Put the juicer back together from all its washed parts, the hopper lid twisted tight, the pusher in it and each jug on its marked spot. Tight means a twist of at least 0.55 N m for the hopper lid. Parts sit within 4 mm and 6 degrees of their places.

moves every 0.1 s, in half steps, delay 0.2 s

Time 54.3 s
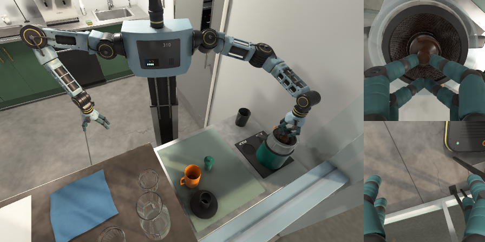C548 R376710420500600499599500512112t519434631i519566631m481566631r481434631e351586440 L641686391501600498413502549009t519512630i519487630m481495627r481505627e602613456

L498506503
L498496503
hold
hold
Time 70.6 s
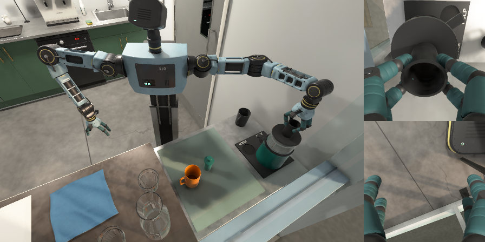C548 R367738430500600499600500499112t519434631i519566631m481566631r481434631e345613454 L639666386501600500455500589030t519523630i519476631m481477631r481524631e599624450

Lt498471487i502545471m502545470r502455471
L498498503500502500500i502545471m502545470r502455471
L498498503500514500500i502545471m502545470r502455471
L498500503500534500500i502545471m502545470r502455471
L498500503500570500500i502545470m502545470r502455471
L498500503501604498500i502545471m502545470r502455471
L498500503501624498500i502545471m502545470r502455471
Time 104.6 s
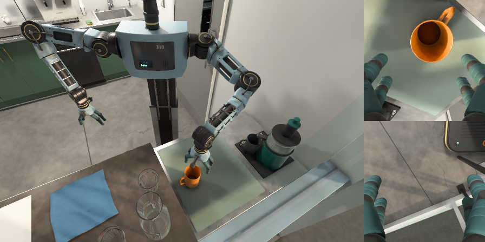C548 R366711430500600499600500499112t519434631i519566631m481566631r481434631e345586454 L522699349499600501411499546098t519557631i519443631m481443631r481557631e570621402

L493514493
hold
hold
hold
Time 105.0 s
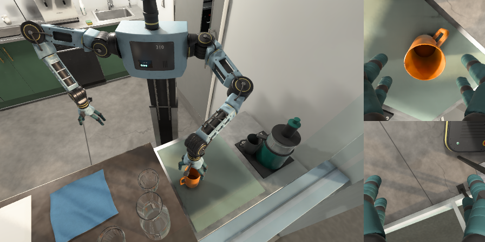C548 R366711430500600499600500499112t519434631i519566631m481566631r481434631e345586454 L517702345499600500410499545098t519557631i519443631m481443631r481557631e566623399

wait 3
L503498502
hold
hold
L503500502
hold
hold
L502502504
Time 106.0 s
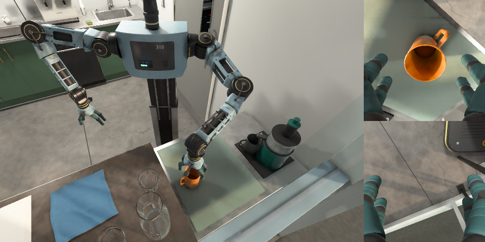C548 R366711430500600499600500499112t519434631i519566631m481566631r481434631e345586454 L517703345499600500411499545098t519557631i519443631m481443631r481557631e566623400

L506518513t500502500i500498500m500498500r500502500
L509538524500498500500
L509554524
L507560519500498500500
L504558512500498500500
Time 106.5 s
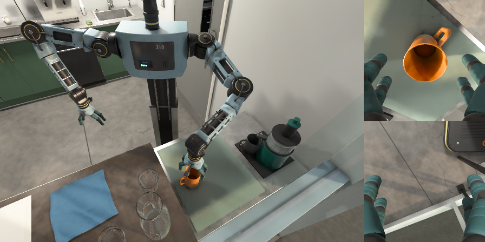C548 R366711430500600499600500499112t519434631i519566631m481566631r481434631e345586454 L518707347499600500410499544102t519559631i519441631m481442631r481558631e567625401

L503550507
L501532503
hold
hold
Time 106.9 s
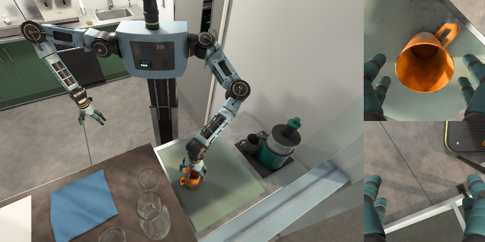C548 R366711430500600499600500499112t519434631i519566631m481566631r481434631e345586454 L519716349499600500410499543102t519559631i519441631m481441631r481559631e565629401

hold
hold
Lt500487500i500513500m500513500r500487500
hold
Lt500487500i500513500m500512500r500487500
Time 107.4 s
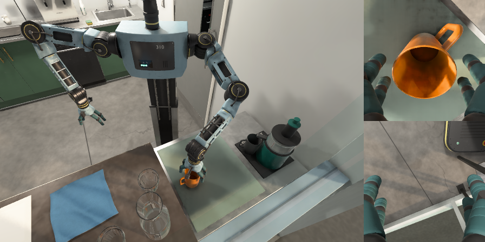C548 R366711430500600499600500499112t519434631i519566631m481566631r481434631e345586454 L519717349499600500410499543102t519559631i519441631m481441631r481559631e564629401

Lt500488500i500512500m500512500r500487500
Lt500494500i500506500m500505500r500494500
L502500504t500499500i500501500m500501500r500499500
L503490507t500495500i500509500m500508500r500492500
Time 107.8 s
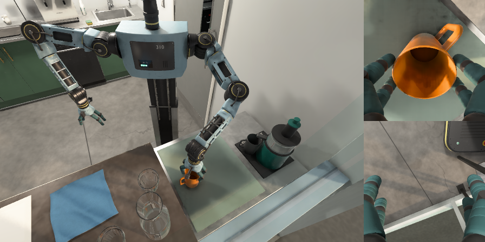C548 R366711430500600499600500499112t519434631i519566631m481566631r481434631e345586454 L519717349499600500410499543072t519543631i519455631m481455631r481544631e564629401

L504474512t500489500i500517500m500517500r500484500
L510462534500502500500t500485499i500524498m500524498r500477498e535476512
L520460566500506500500e556470527
L532466597500514500500m500522498
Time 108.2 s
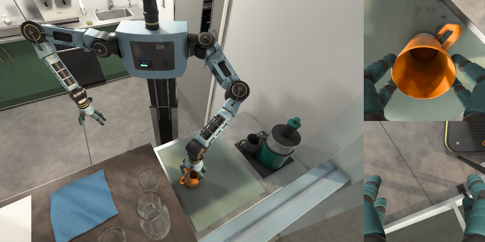C548 R366711430500600499600500499112t519434631i519566631m481566631r481434631e345586454 L519715350499600500410500543070t519542631i519456631m481456631r481543631e567628402

L544472619500524500500
L552480629503540499500
L560486628503554499500
L563490626503566499500
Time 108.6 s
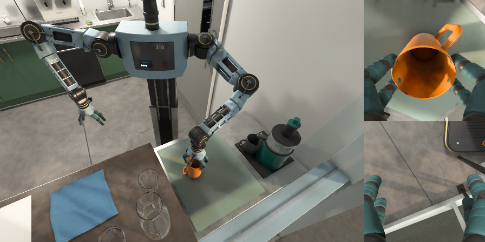C548 R366711430500600499600500499112t519434631i519566631m481566631r481434631e345586454 L524709366500600499415500552069t519542631i519457631m481457631r481543631e581622412

L569494625503574499500
L574496623503580499500
L584494620503582499500
L591494615503584499500
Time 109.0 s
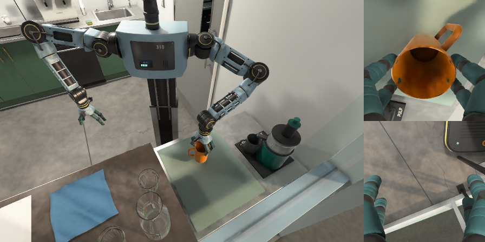C548 R366711430500600499600500499112t519434631i519566631m481566631r481434631e345586454 L535708387500600499441501581069t519542631i519457631m481457631r481542631e592616428

L596498611503584499500
L602500605503582499500
L608502599503582499500
L613502595503582499500e498430609
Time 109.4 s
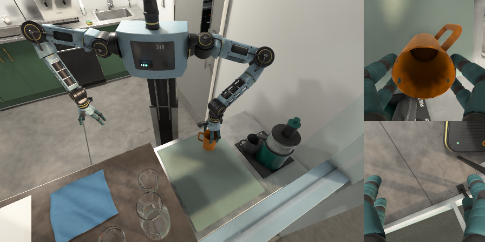C548 R366711430500600499600500499112t519434631i519566631m481566631r481434631e345586454 L551707406500600500487500599069t519541631i519457631m481457631r481542631e599605449

L617502588501582498500
L621504579500582500500
L624506569500582500500
L630506559501582498500
